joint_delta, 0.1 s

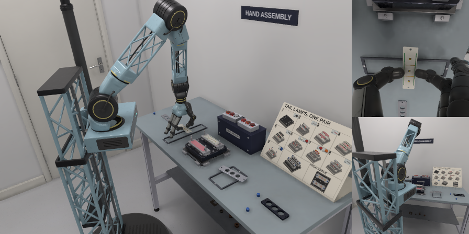R joints -9 42 34 132 -65 24 -109, 422 293 54, 1 0 -100, -89 -46 -1, 22, tips 0 -26 158, 30 103 172, 0 20 160, -30 107 171. Torso joints 603. Base. Camera 405 -1268 936, -1 89 -46, 99 -4 -10

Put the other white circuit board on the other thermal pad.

R508496504503503501493485t500502499i500499500m500497498r500506496 B500500500
